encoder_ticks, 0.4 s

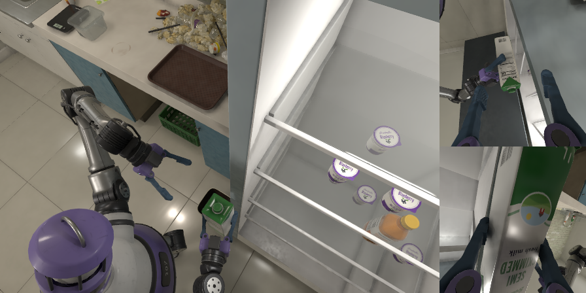R joints 101 30 -87 124 -136 28 -119, 404 104 184, 33 92 -21, -94 34 0, 80. L joints 14 121 47 126 137 -67 23, 304 202 309, 58 -42 -70, 59 81 0, 100. Torso joints 146. Camera 402 -76 1010, 5 45 -89, 98 -20 -4
3201,2391,1062,3459,498,2366,699,80,2202,3419,2578,3478,3610,1283,2308,100,146

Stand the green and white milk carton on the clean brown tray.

3217,2297,1091,3454,486,2407,744,72,2149,3428,2574,3529,3567,1420,2303,100,146
